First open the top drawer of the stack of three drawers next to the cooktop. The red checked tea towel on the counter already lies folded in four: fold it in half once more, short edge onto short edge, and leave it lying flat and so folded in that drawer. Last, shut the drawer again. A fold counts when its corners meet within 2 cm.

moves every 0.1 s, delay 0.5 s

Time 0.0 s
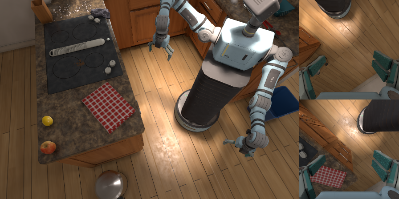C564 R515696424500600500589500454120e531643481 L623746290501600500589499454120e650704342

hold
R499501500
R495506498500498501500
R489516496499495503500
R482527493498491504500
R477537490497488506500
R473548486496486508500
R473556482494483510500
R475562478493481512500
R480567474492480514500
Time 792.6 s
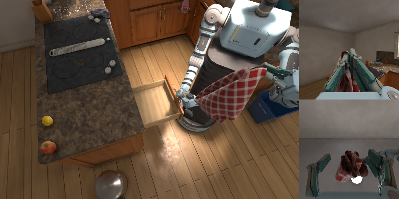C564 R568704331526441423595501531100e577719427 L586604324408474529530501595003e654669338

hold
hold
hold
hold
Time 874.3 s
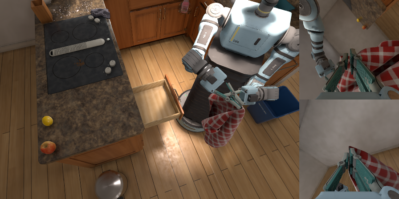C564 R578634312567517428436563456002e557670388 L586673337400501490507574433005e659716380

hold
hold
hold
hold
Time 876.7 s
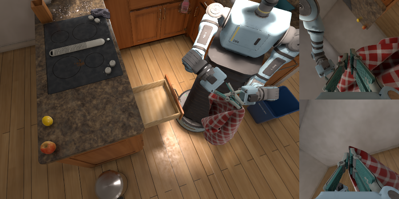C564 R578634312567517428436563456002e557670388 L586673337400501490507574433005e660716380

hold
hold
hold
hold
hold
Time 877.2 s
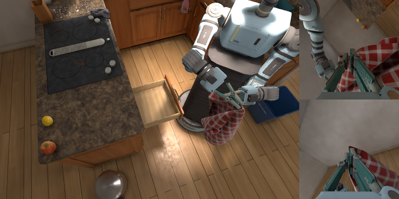C564 R578634312567517428436563456002e557670388 L586673337400501490507574433005e660716380

L504499500500500500540
L509499499500500500540
L512500498500500500540
L514500497500500500540
L514500497500500500536
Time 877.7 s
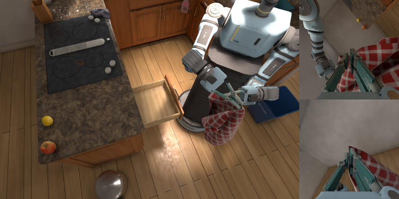C564 R578634312567517428436563456002e557670388 L586673337400501490507574433005e660716380

L513500497
L511499496
L511498496500501501500
L512497494500503501500
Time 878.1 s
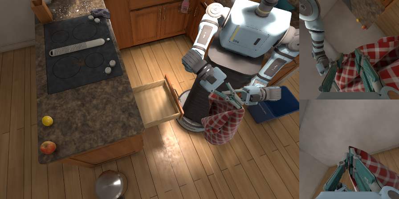C564 R578634312567517428436564456002e557670388 L589673337400501490507574433044e664717378

L514498491500505500500
L516497488500506500500
L516497487500506500500
L516496487500506501500
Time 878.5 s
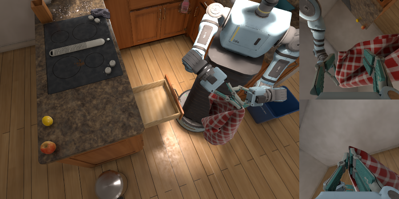C564 R578634312567517428436563456002e557670388 L595673335400501490507574433080e672717374

L514497489500505501500
L508497493499503500500
hold
hold
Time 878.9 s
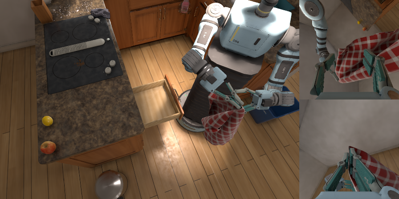C564 R578634312567517428436563456002e557670388 L601672331400501497503574433080e683714367

hold
hold
hold
hold
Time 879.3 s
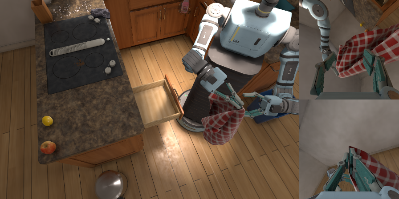C564 R579634311567517428436563456002e557670388 L607670326400501505497574433080e691709360

hold
hold
hold
hold
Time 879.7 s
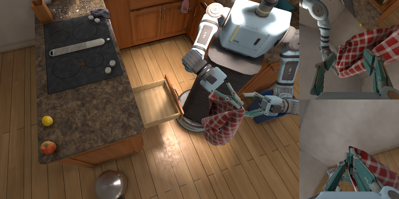C564 R578634312567517428436563456002e557670388 L606670327400501505497574432080e691709360

hold
hold
hold
hold
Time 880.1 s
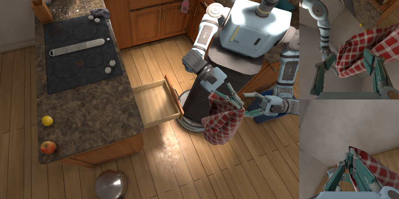C564 R578634311567517428436563456002e557670388 L607670327400501505497574433080e691709360

hold
hold
hold
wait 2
L498505501497500504470
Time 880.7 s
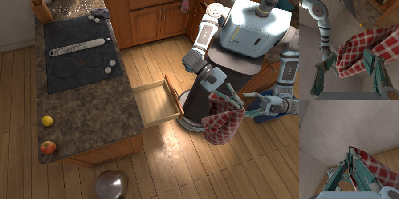C564 R578634312567517428436563456002e557670388 L606670327400501505497574432080e691709360

L495511501494499509500
L492515502492499512500
L491516502492499513500
L491517502491499514500
L491517502491499513500
L491517502490498513500
L491518502490498513500
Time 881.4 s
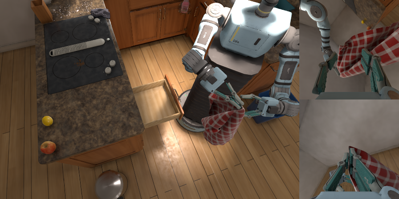C564 R578634311567518428436563456002e557670388 L605673327400493504492569428061e690711364

L492517502491499513500
L492516502491499513500
L492514502492498511500
L493511502493498508500
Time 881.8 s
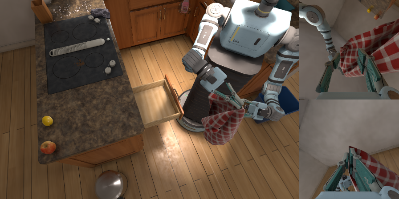C564 R578634312567517428436563456002e557670388 L601680328404473505480556420050e684717372

L497506501496499504500
hold
hold
hold
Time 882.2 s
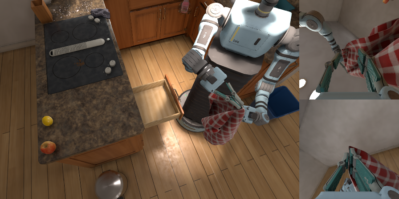C564 R578634312567517428436563456002e557670388 L598688328411455509471540413050e676718376

hold
hold
hold
hold
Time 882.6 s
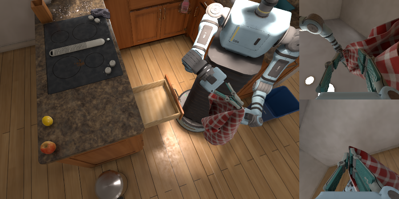C564 R578634312567517428436564456002e557670388 L596690329414450510470534411050e672718376

hold
hold
hold
hold
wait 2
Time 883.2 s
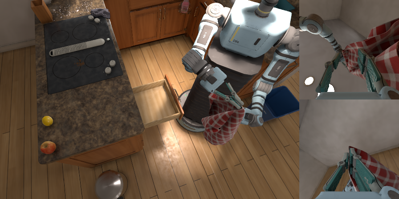C564 R578634312567517428436563456002e557670388 L596690329414450510471534411050e672718376

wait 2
L503496500505503498490
L506493499510505495500
L508491499513506493500
L510491499514507492500
L510490499515508492500
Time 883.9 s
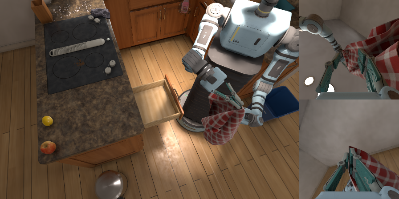C564 R578634312567517428436563456002e557670388 L596690329414450510471534411050e672718376

L510490498515508492500
L509490498515507493500
L510490499515507493500
L510490500515507493500
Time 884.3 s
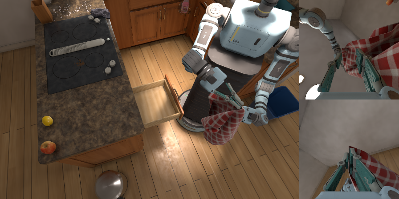C564 R578634312567517428436564456002e557670388 L599687328411456509468549419040e675718376

L509490499515507493500
L508489499515507492500
L507489499515508492500
L506490500515508493500
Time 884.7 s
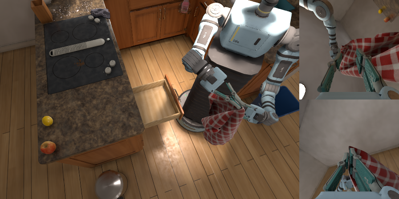C564 R578634312567517428436563456002e557670388 L603683327407465510467570436040e682717373

L505491500515507493500
L503490500515507492500
L503490500515507492500
L502490500515505492500
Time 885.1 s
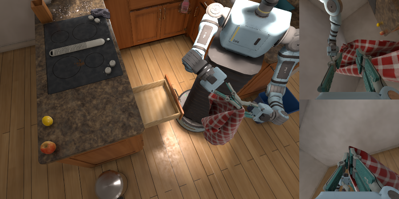C564 R578634312567517428436563456002e557670388 L607678327404474513471585457040e687715369

L501491500516504492500
L500492500516503492500
L500493501516502492500
L500493501516502492500
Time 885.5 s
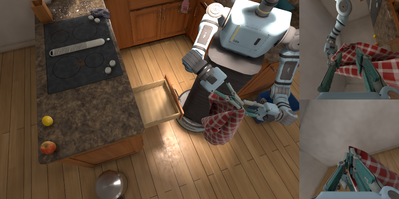C564 R578634312567517428436563456002e557670388 L609674326403482519479596480040e690711364

L500492501516502492500
L498492501516502492500
L497492501516503491500
L497492501516503491500
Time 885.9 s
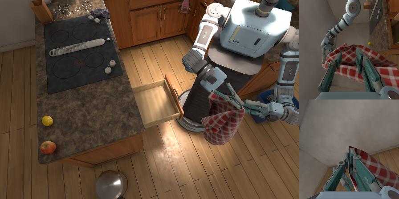C564 R578634312567517428436563456002e557670388 L609670326403490520490599504040e690708360

L497493501515502492500
L498496501509501496500
hold
L500500501500500500500
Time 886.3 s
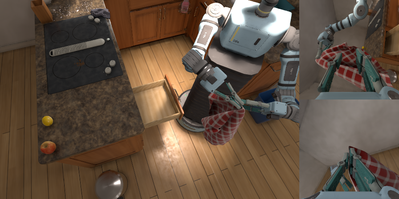C564 R578634312567517428436563456002e557670388 L609667326402497522503596528040e690706356

hold
hold
L498496501506501496500
L496493502513502493500
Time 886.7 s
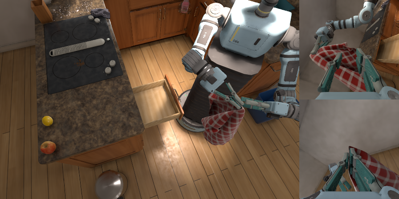C564 R578634311567517428436564456002e557670388 L607665326403502524512589544040e687703353

L495492502516502492500
L496493502517502491500
L496493502516503491500
L496493502516503492500
L496493502516502491500
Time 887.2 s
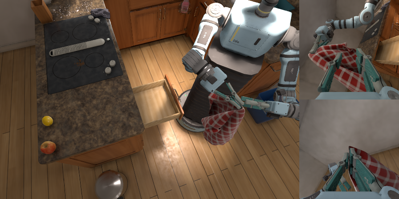C564 R578634312567517428436563456002e557670388 L607664327403504525516586549040e686703352

L496493502516502491500
L496494502516502491500
L496495502516502492500
L495495502514501492500
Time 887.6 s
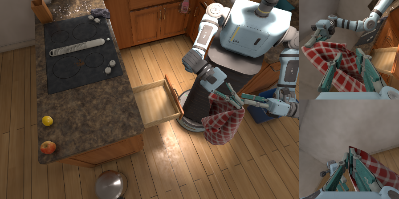C564 R578634312567517428436563456002e557670388 L605661327405509531528568567040e681699349

L494494502511501493500
L492493502510500494500
L491492503509499494500
L489494502509499494500
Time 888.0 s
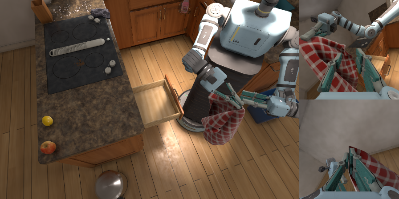C564 R578634312567517428436563456002e557670388 L603659328408513537538546580040e676695346

L488495502509499493500
L487496502510499493500
L488497502510498492500
L489498502509498494500
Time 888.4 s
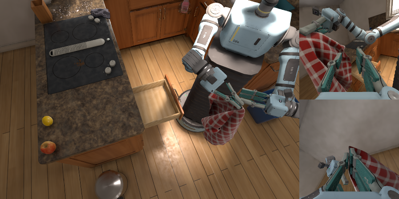C564 R578634311567517428436563456002e557670388 L600656329410516540543527586040e671692344

L491499502506499495500
L492500501
L492500501
L492500501500499500500
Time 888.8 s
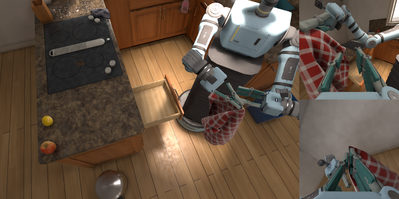C564 R578634312567517428436563456002e557670388 L595655329411519542544510589040e665688343

L492501500
L491501500
L492501500
L495500501
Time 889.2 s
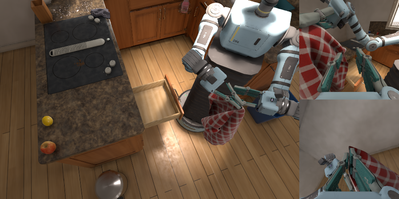C564 R578634312567517428436563456002e557670388 L591654330412521543544501590040e660686343

hold
hold
L501500500
hold
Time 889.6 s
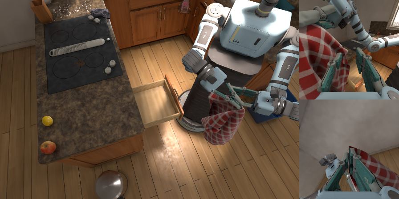C564 R578634312567517428436563456002e557670388 L587655330412521542543500590040e657686344

L498502502
L495503503
L493504504
L493504505
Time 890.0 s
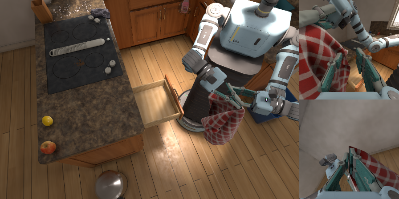C564 R578634312567517428436563456002e557670388 L586655330412521542543501590040e656686345

L493504506
L494504505
L494504505
L493504505
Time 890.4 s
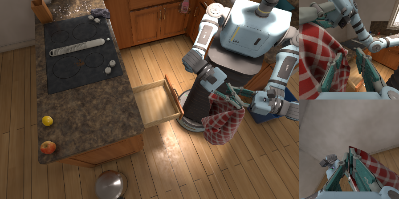C564 R578634311567517428436563456002e557670388 L585656330412521542543501590040e655686345

L493504505
L494503506
L494503506
L493503506
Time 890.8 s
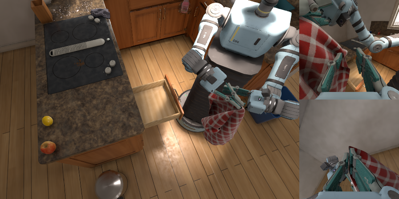C564 R578634312567517428436563456002e557670388 L582658333412521542543501590040e653688347

L493503506
L493502506
L494502506
L494503507
